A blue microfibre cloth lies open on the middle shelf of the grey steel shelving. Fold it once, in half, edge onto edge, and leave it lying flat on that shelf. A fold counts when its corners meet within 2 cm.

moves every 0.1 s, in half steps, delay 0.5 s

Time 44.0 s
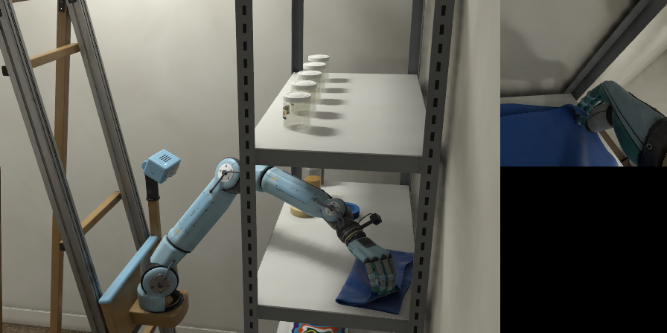C520 R583708584522588459541453422017t515531624i521564626m504563626r486564623l470566611e485670688

hold
R494486505
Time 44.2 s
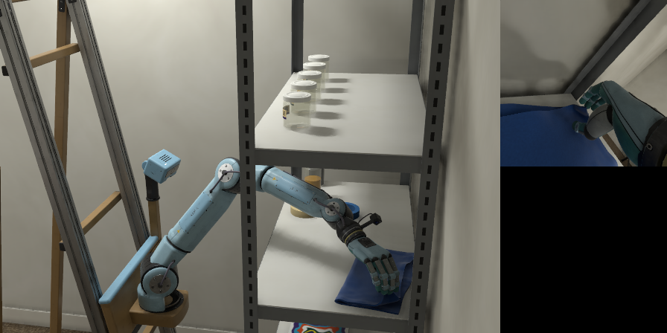C520 R583708584522588459541453422041t515518624i521576625m504573625r487575622l472577610e485670688

R486468509
R467452521502498501500
R444446533503492502500
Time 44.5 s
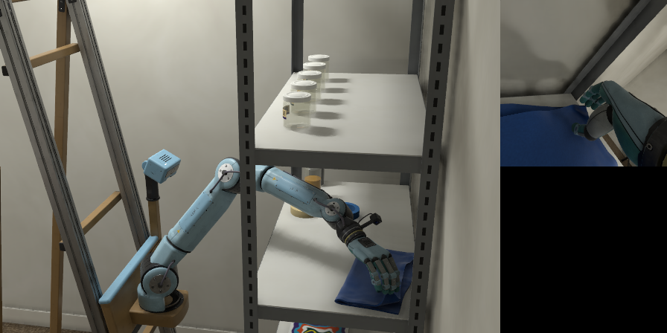C520 R583708584522588459541453422044t515517624i521576625m504576625r488576621l473579609e485670688

R421450546506484505500
R403458558510476507500
R392466562513470509500
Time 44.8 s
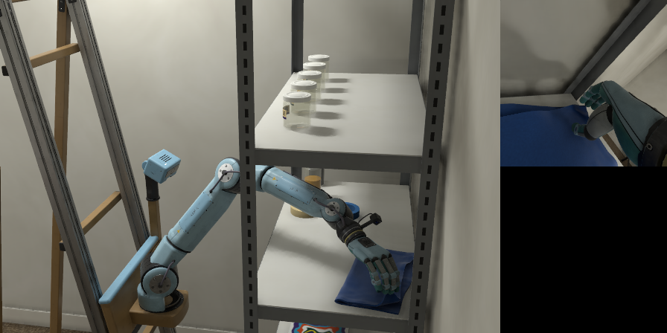C520 R583708584522588459541453422044t515517624i521576625m504576625r488576621l473579609e485670688

R389474567515468511500
R387480566515466511500
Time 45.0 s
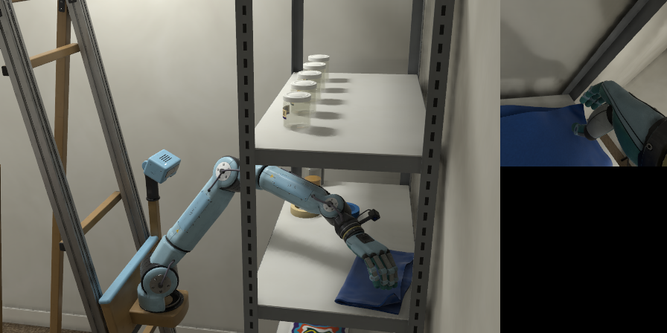C520 R581705586522588459542453422044t515517624i521576626m504576626r488576621l473579609e482668689

R386484568513466512500
R386486568513466512500
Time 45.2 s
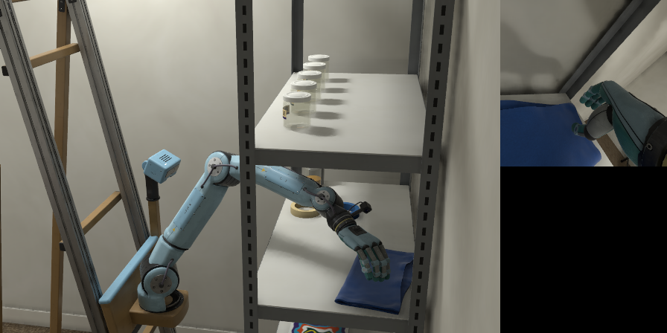C520 R577701588522589460544454423044t515517624i521576626m504576626r488576621l473579609e474663690

R385486569515466513500
R391490564512468514500
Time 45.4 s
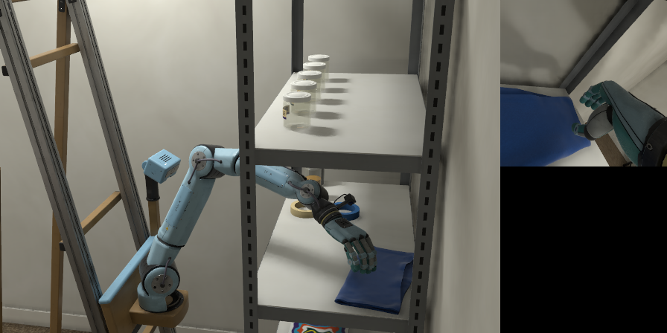C520 R569698593523590464550457425044t515517624i521576626m504576626r488576621l473579609e462656689

R403492558511472513500
R423494548509478512500
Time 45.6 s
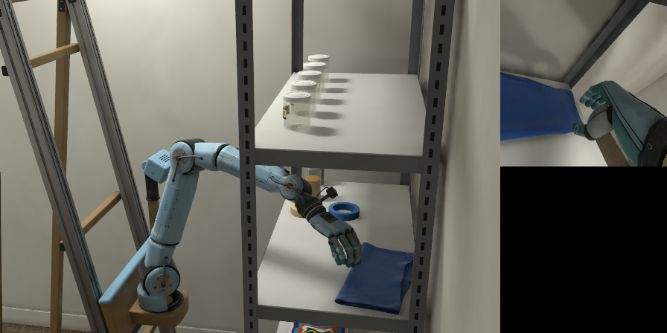C520 R557696600524593471560463429044t515517624i521576626m504576626r488576621l473579609e447651686

R441496536506482509500
R462496524505488506500
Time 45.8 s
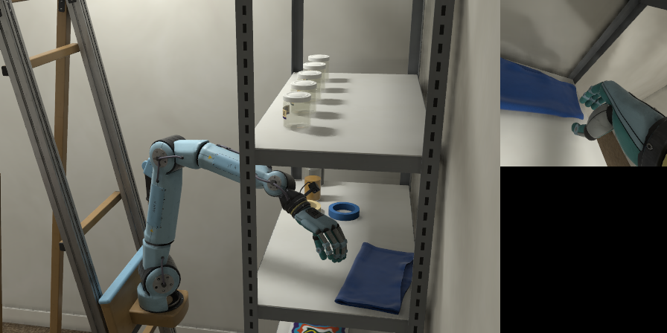C520 R548695606523594477568467434044t515517624i521576626m504576626r488576621l473579609e433649681

R478498513
hold
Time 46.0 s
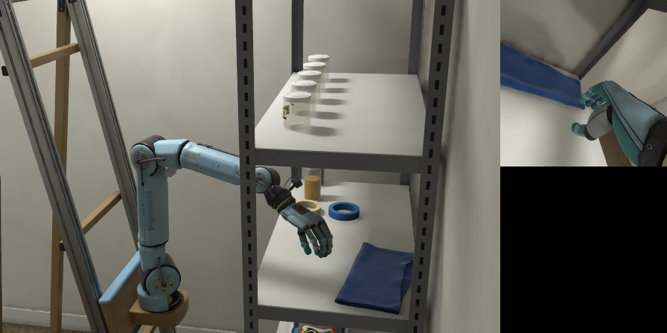C520 R539694611521596482575472440044t515517624i521576626m504576626r488576621l473579609e420648677

hold
hold
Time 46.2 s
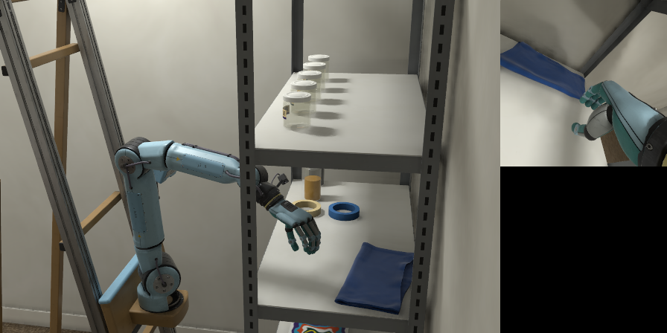C520 R532694615520597486580476445044t515517624i521576626m504576626r488576621l473579609e410649673

hold
hold
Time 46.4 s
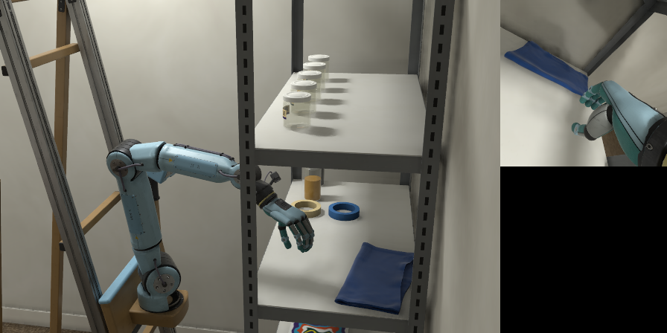C520 R529694617518598488582478447044t515517624i521576626m504576626r488576621l473579609e405650672

hold
hold
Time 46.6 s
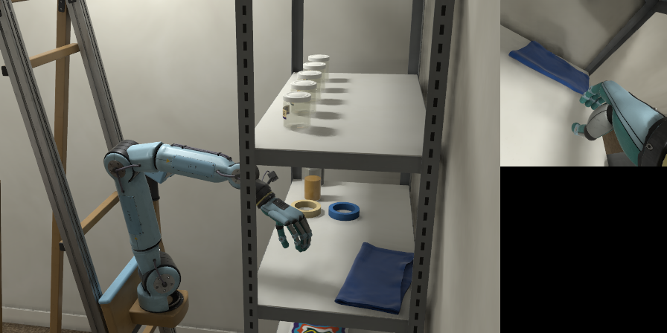C520 R527694618518598489583479448044t515517624i521576626m504576626r488576621l473579609e404650671

hold
hold
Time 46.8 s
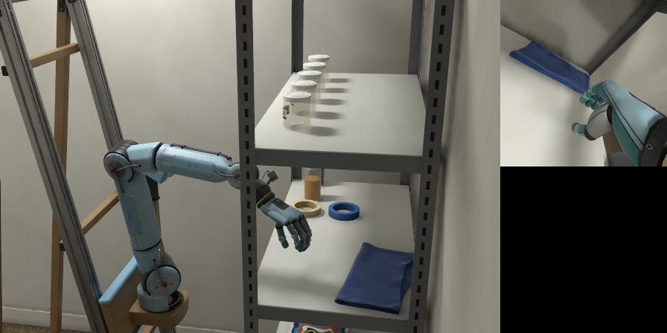C520 R527694619517598489583479448044t515517624i521576626m504576626r488576621l473579609e404650671

hold
hold
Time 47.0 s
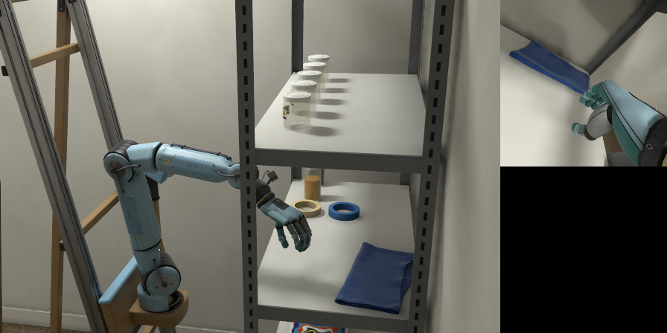C520 R527694619517598489583479448044t515517624i521576626m504576626r488576621l473579609e404650671

hold
hold
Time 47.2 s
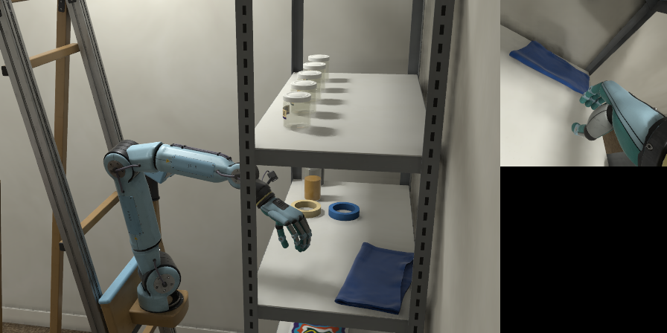C520 R527694619517598489583479448044t515517624i521576626m504576626r488576621l473579609e404650671

hold
